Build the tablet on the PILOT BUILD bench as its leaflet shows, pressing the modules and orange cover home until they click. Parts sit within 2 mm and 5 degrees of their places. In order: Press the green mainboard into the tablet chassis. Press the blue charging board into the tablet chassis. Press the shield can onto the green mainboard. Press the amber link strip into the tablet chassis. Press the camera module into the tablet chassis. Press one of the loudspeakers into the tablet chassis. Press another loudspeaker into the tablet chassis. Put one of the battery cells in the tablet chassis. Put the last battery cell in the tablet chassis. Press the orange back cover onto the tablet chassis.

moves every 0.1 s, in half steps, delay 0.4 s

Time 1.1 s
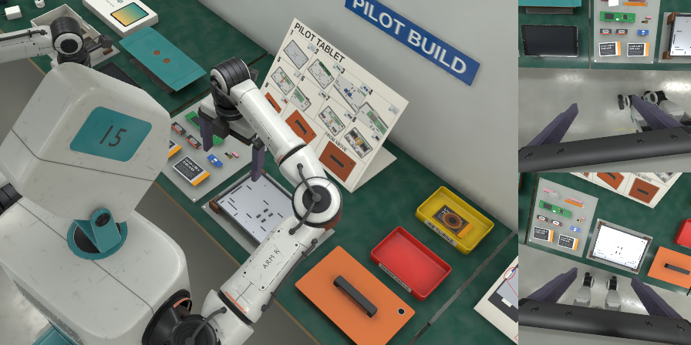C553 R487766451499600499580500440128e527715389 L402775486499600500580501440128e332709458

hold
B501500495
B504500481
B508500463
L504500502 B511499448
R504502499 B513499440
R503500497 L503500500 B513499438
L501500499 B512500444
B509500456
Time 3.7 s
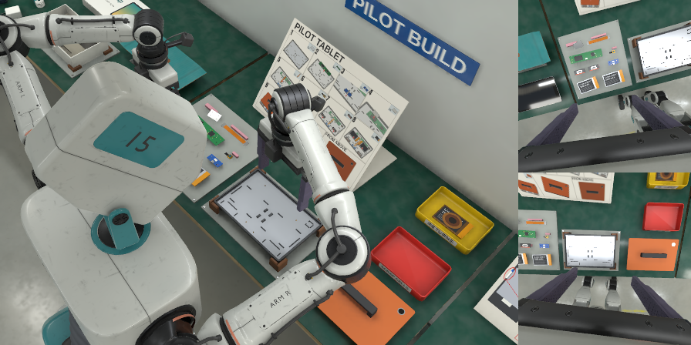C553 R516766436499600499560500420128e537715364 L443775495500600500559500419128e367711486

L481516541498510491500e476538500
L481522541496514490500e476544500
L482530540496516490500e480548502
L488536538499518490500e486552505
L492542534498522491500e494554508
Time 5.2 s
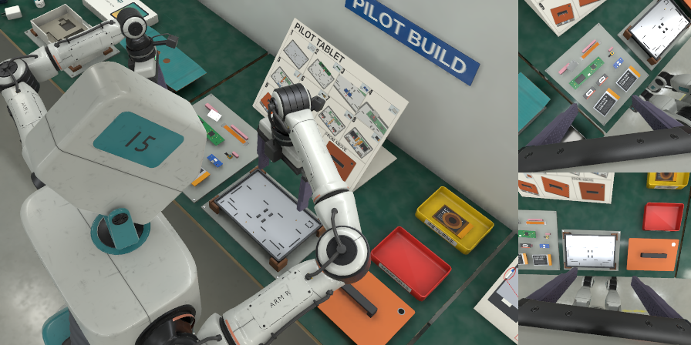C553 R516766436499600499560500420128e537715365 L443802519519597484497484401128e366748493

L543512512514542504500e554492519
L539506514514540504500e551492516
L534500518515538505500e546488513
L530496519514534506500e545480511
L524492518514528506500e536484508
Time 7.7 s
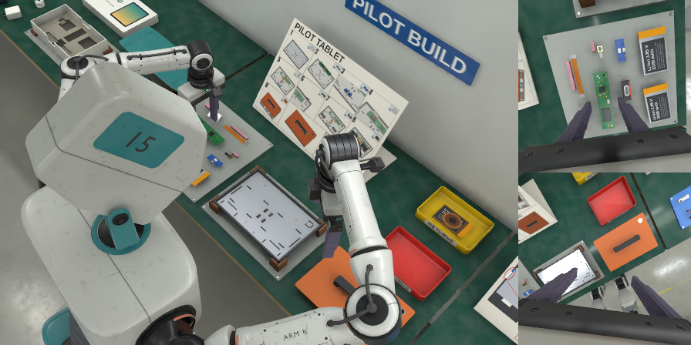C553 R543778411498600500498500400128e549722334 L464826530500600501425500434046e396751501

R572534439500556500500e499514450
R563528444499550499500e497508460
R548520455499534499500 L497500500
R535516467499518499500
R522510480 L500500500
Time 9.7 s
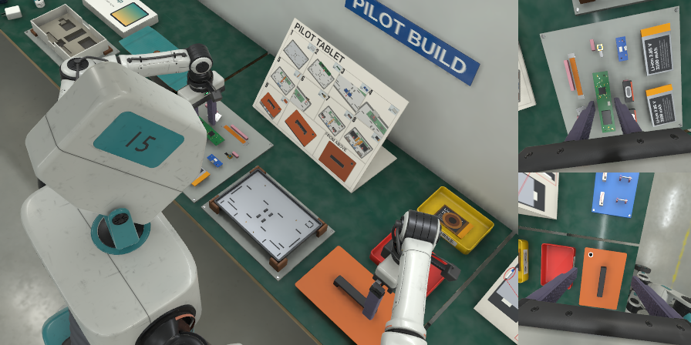C553 R574792383499600501427500431128e549730312 L464829530500600501425501434046e396752501

hold
hold
hold
hold
L500500500500500500490
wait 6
L501492499
L501480499
L500470500
L500466500
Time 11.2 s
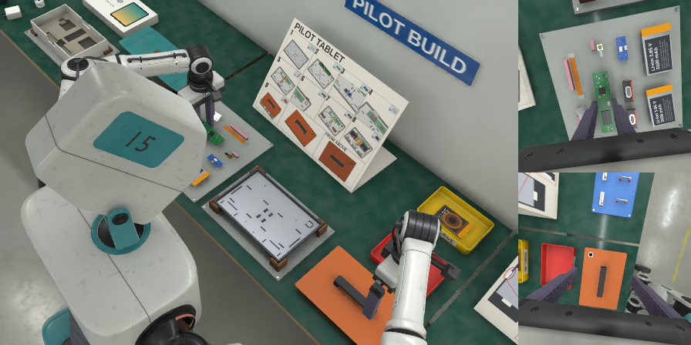C553 R574792383499600501427500431128e549730312 L464829530500600501425501434033e396752501

L500470500
L500476500
L500486500
L500494500
hold
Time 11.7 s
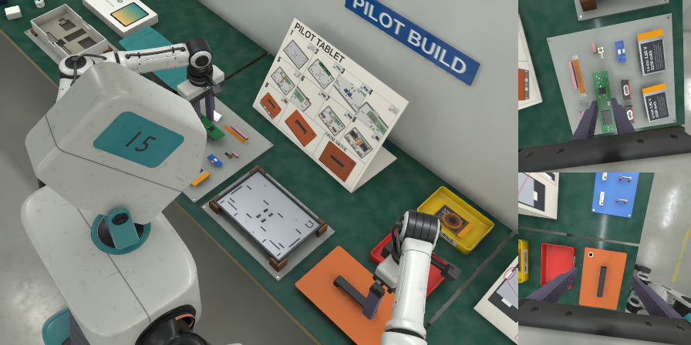C553 R574792383499600501427500431128e549730312 L464822530500600501425501434033e395750501

hold
L508486491e504488502
L520472474
L541474447
L560486423
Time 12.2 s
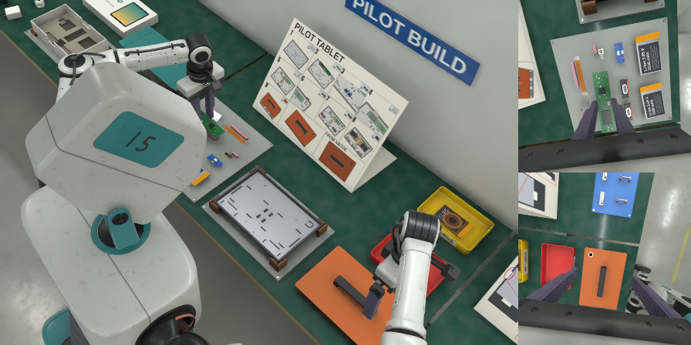C553 R574792383499600501427500431128e549730312 L464820530500600501425501434033e395749501

L569496409
L574500405499498501500
L575500407e568500495
L573498408
L573498408
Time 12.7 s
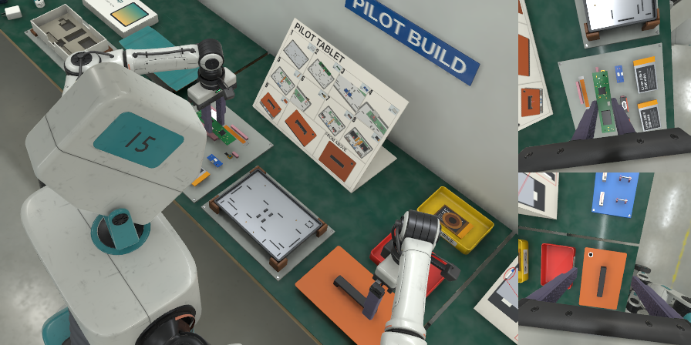C553 R574792383499600501427500431128e549730312 L476815514500600502425501434033e403748502

L572498409500498500500
L572498409
L569498409e581500471
L569500412500498500500e577496466
L569502415
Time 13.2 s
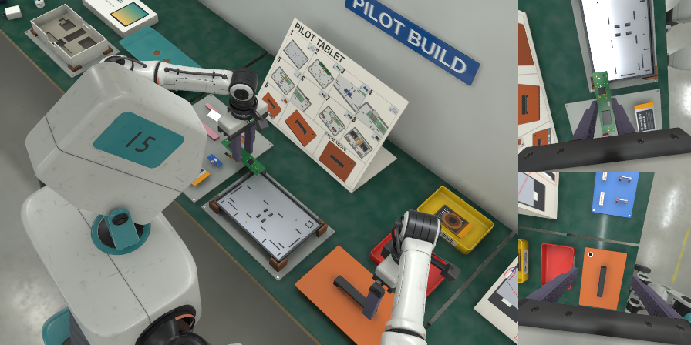C553 R574792383499600501427500431128e549730312 L496815489499600502426500432033e423749499

L558514427
L543524443
L523530469
L511530488
L503520497
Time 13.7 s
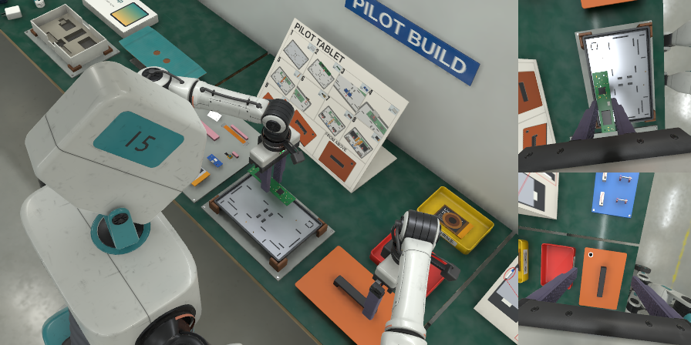C553 R574793383499600501427500431128e549730312 L515816466498600502427500431033e445749489

L501508499
hold
hold
L500502500
hold
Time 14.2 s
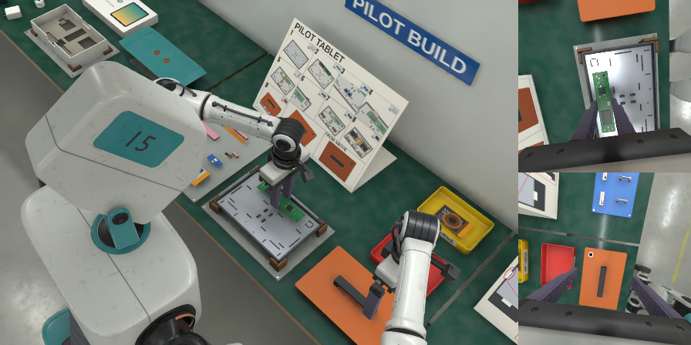C553 R574792383499600501427500431128e549730312 L518822462499600502427500431033e448753486

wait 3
L499504501499500499500
L499508501497500497500
L499510501497500497500
L500508503
L501506501
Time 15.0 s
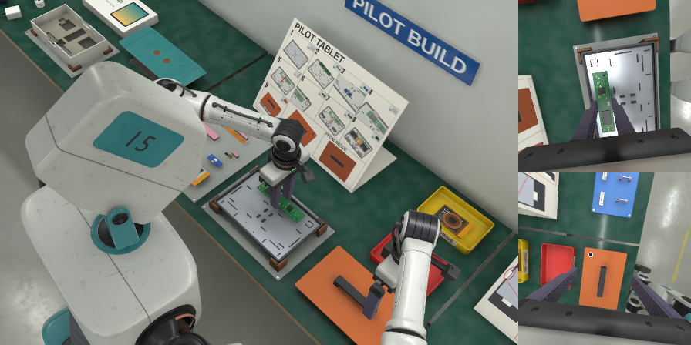C553 R574792383499600501427500431128e549730312 L518822462499600502427500431033e448753486

L500506500
L500504500
hold
hold
hold
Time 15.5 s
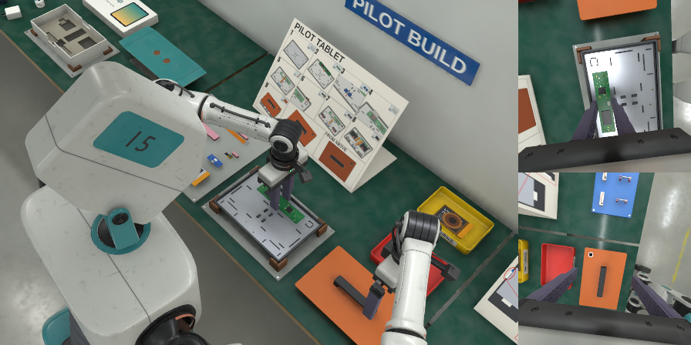C553 R574792383499600501427500431128e549730312 L518824462501600500427501431033e447754487

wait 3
L500504500500500500514
L500504500500500500505
hold
hold
L504498504
L501488501
L504484502500500500462
L511488501
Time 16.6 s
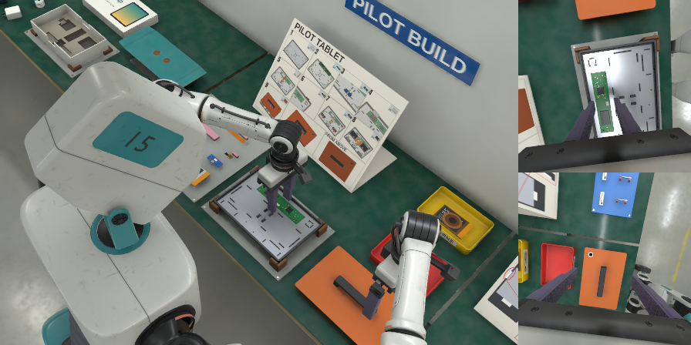C553 R574792383499600501427500431128e549730312 L518825461501600501427501431039e447754487

L514496501501500501500
L508502500
L501506501
L500510500
L500512500
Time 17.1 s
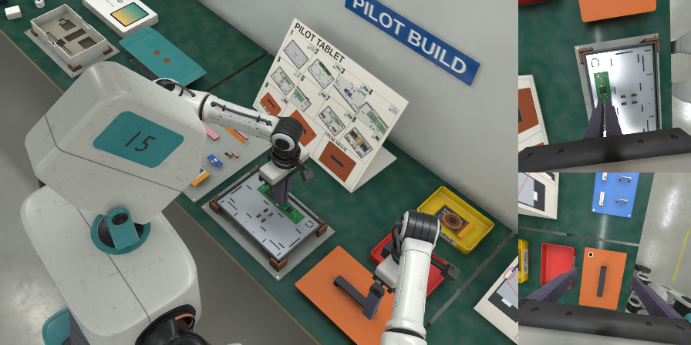C553 R574792383499600501427500431128e549730312 L520822462500600501427500431000e449753485

L500510500
L500508500
L500508500
L500510500
hold
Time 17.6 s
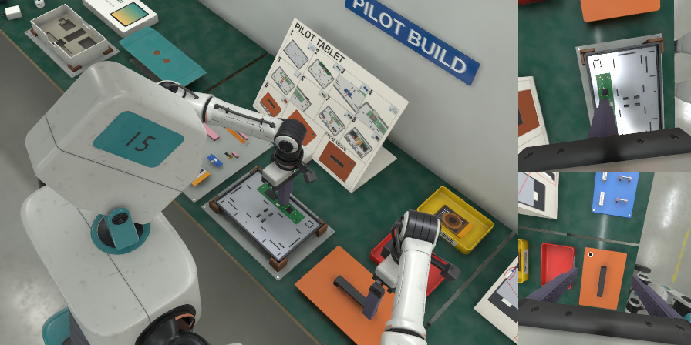C553 R574792383499600501427500431128e549730312 L520824462500600501427500431000e449754485

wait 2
L497490500
L491472502500496500540e492480509
L478460517500484500540
L460464530500470500540
L449476542500456500540
L448490547500446500540
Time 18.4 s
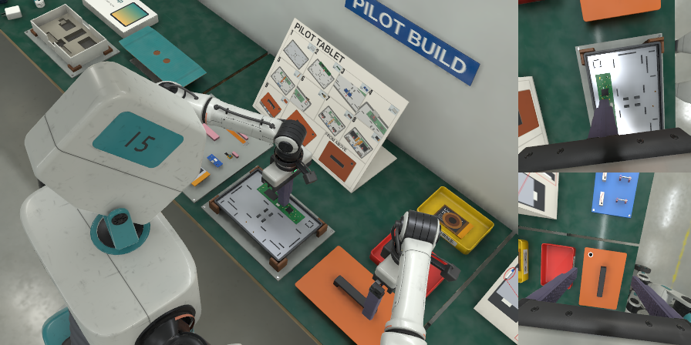C553 R574793383499600501427500431128e549730312 L520823462500600501428500431000e448752486

L446498545500440500540
L445500544499438501524
L444502545499438501500e439498525
L445502546499438501500e439494522
L445500546500440500500
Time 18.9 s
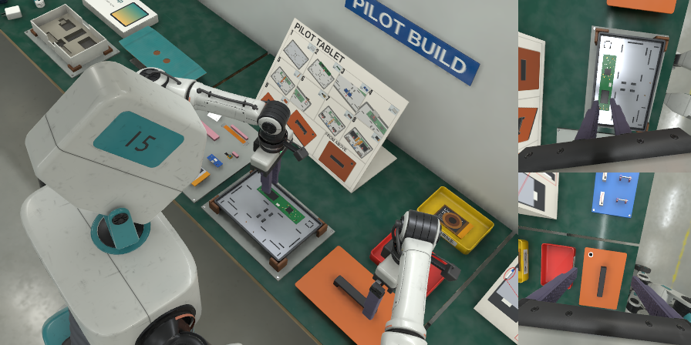C553 R574792383499600501427500431128e549730312 L508816471500600501458501409047e435751494

L446502545500440500500
L446504545500438503500
L445504546500438503500
L444504545500440500500
L444508545500444500500
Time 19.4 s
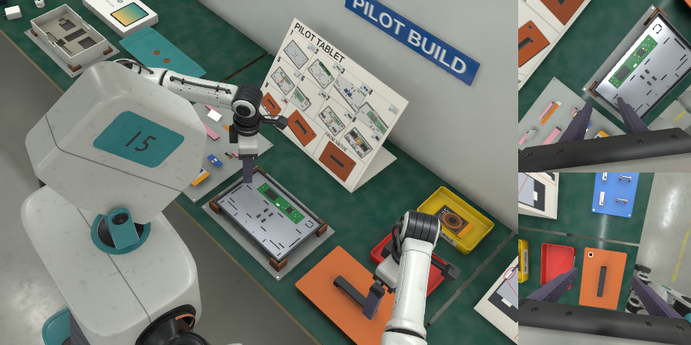C553 R574792383499600501427500431128e549730312 L493816484500600501515501401060e417751500

L452522540500458500500
L461534532500474500500
L476538518499488501500
L490532506
L499520501
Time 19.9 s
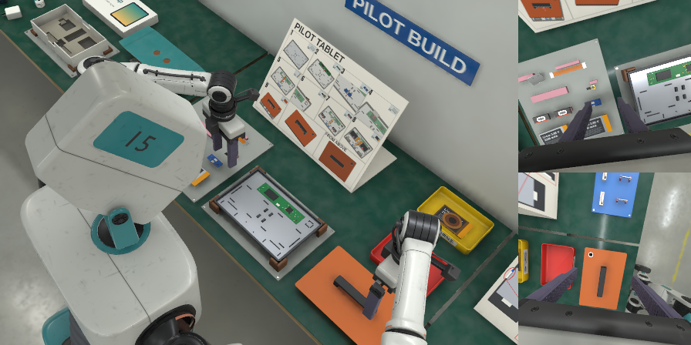C553 R574792383499600501427500431128e549730312 L479818496499600500565501424060e402751501

hold
L501502499
hold
hold
hold
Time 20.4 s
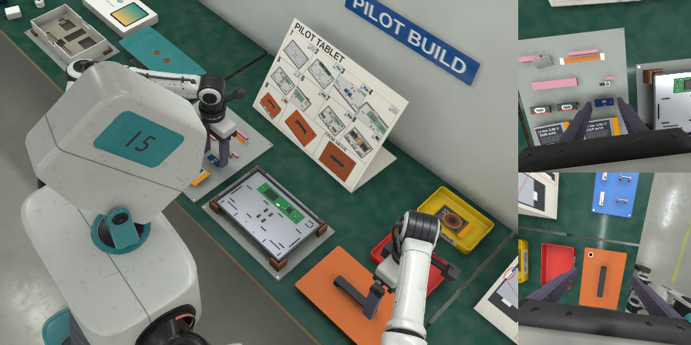C553 R574792383499600501427500431128e549730312 L475826499499600499571500430060e399753501

hold
L497504500500502500500
L496510501501506499500e496492501
L499514501e500498500
L501512501500502500500e504506499
L500510500e503502500
L500508500
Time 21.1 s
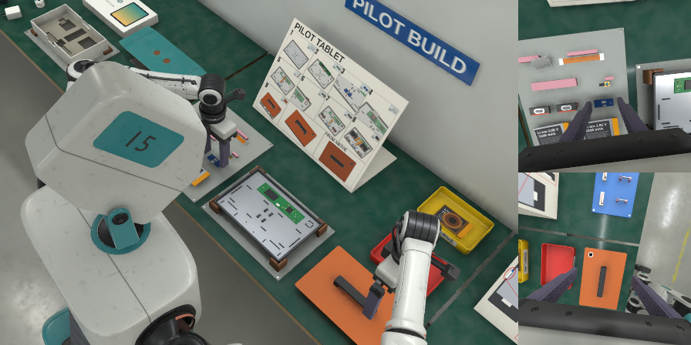C553 R574792383499600501427500431128e549730312 L474827499499600500570500429060e399753501

hold
hold
L500500500500500500481
hold
hold
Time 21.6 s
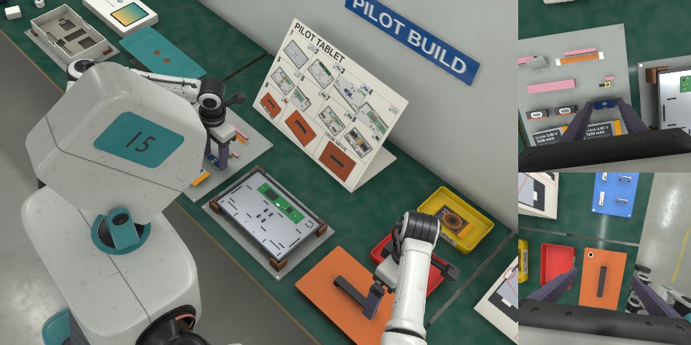C553 R574792383499600501427500431128e549730312 L474829499499600500569501428060e399753501

hold
hold
hold
hold
L500500500500500500490
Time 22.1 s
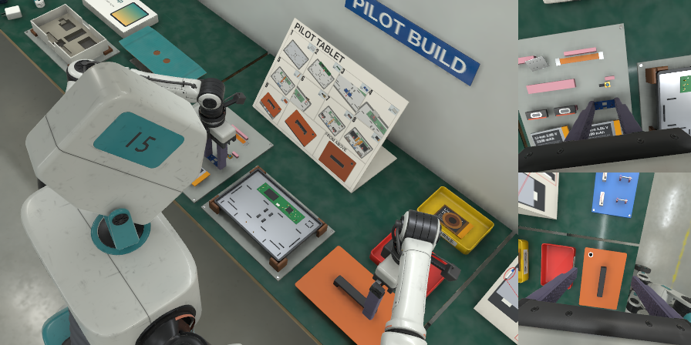C553 R574792383499600501427500431128e549730312 L474829499499600500569501428047e399753501

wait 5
L500492500
L500482500
L500472500
L500468500
L500468500
L500474500
L500486500
hold
L500500500
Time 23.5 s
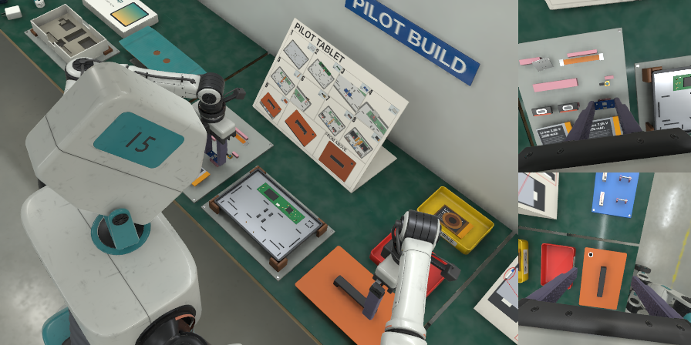C553 R574792383499600501427500431128e549730312 L474823499499600500569501428047e399751501

hold
L500498497
L505484488
L513468472
L528470441
L538484410
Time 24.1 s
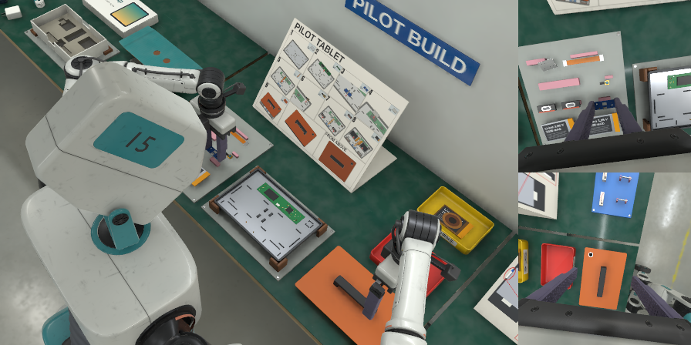C553 R574792383499600501427500431128e549730312 L474820499499600500569501428047e399751501

L544494396
L546496392e571500493
L547500391
L549502392
L547504394500502500500
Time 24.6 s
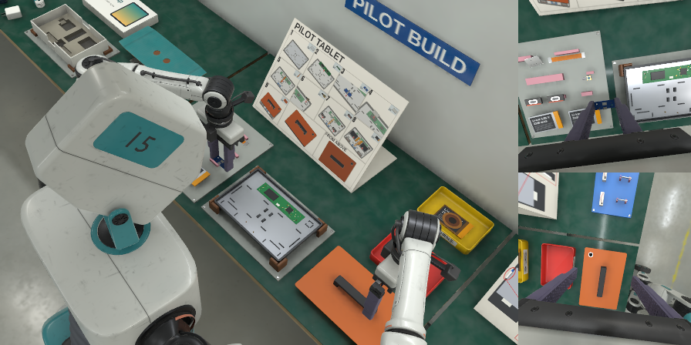C553 R574792383499600501427500431128e549730312 L482815481499600501569501428047e409751501

L544506396
L539518412
L531528432
L518532463
L505530488
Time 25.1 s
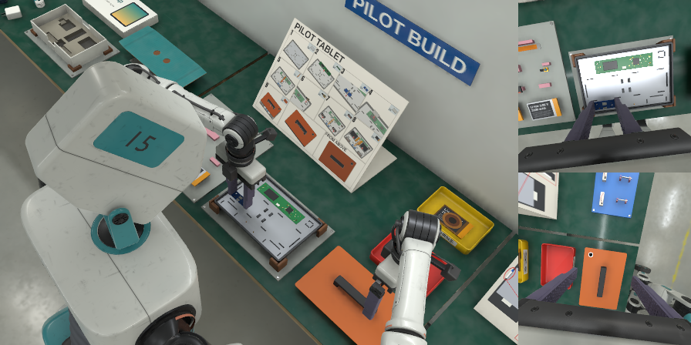C553 R574792383499600501427500431128e549730312 L495815452498600501568502427047e433753495

L499520499
hold
L500502500
L503502500
hold
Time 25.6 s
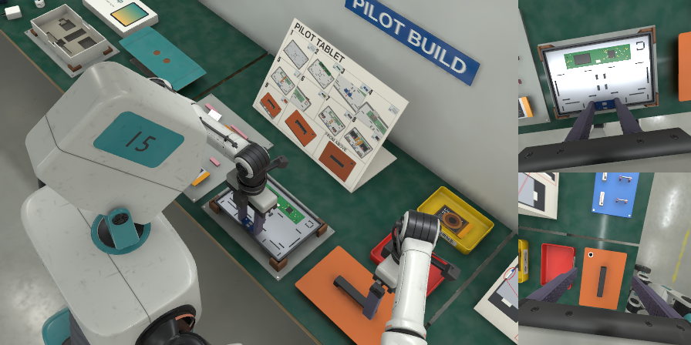C553 R574792383499600501427500431128e549730312 L499823443499600501568501427047e441757490

L500502500
hold
hold
hold
L500502500
L500504500
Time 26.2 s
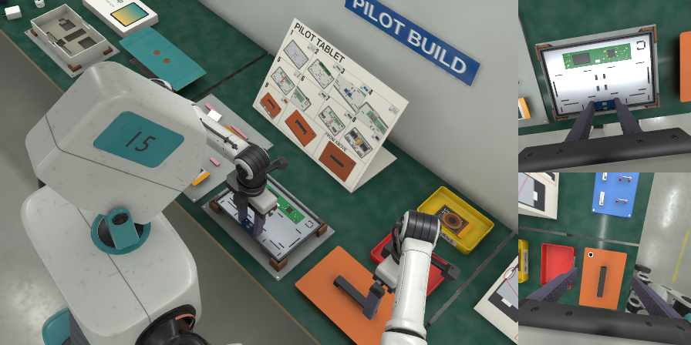C553 R574792383499600501427500431128e549730312 L500823443499600501568501427047e441757490

L500506500
L500506500
L500506500
L500504500499500499500
hold
L500504500
hold
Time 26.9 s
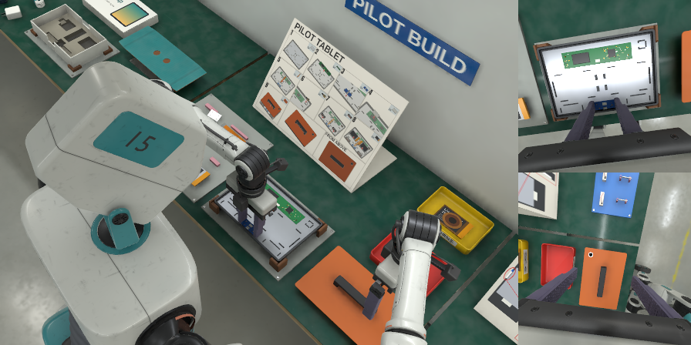C553 R574792383499600501427500431128e549730312 L499825443499600501568501427047e440758490

hold
hold
hold
hold
L500504500500500500514
L500504500500500500505
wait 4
L500498500
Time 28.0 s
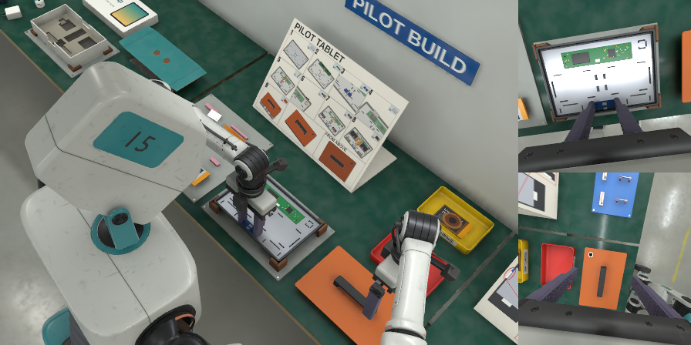C553 R574792383499600501427500431128e549730312 L499825443499600500568501427047e440758490

L500488500e500488503
L504482504500500500460e504482502
L508488509500500500460
L508496509500500500469
L507502505
L504506502
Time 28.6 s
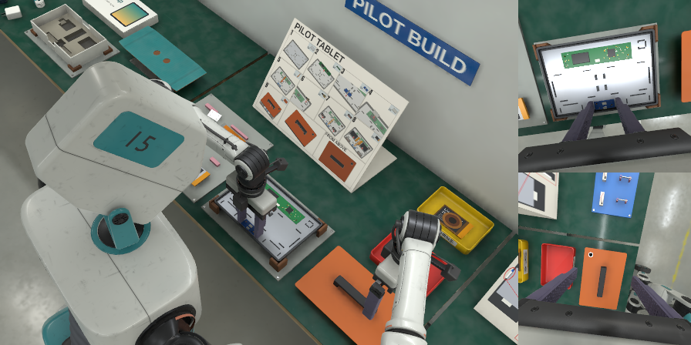C553 R574792383499600501427500431128e549730312 L500823443499600500568501427041e441756490

L500510500
L500510500
L499510501
L500508500
L500508500
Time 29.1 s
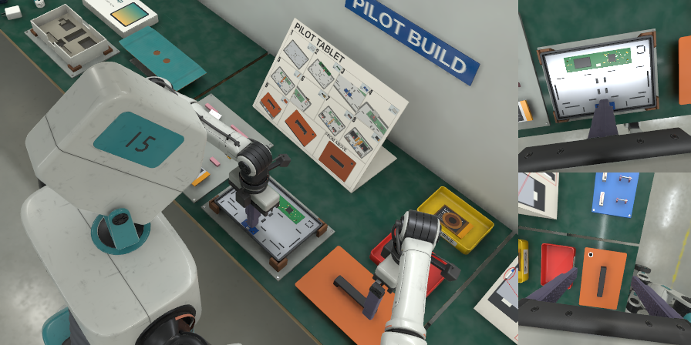C553 R574792383499600501427500431128e549730312 L501823444499600500568501427000e441756490

L500510500
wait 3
L498490504
L495470515500500500540
L483460550503498495540
L469466586508496491540
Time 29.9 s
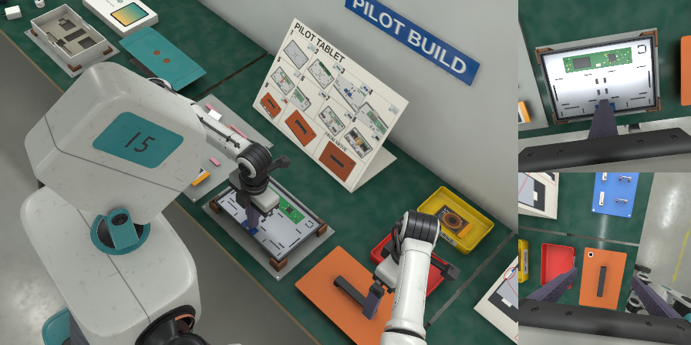C553 R574792383499600501427500431128e549730312 L501824444499600500568501427000e441757490

L465480608512496489540
L466492616515494487540
L465498617516492485522e399484528
L464500615516494485500
L465500617518494484500
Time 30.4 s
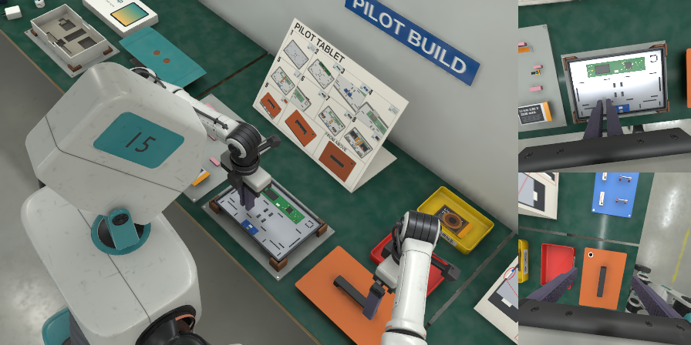C553 R574792383499600501427500431128e549730312 L496816461505600505570500429030e427753497

L465500620518492484500
L462498620516492485500
L459498617518494487500
L461498615519494486500
L461498615519492486500
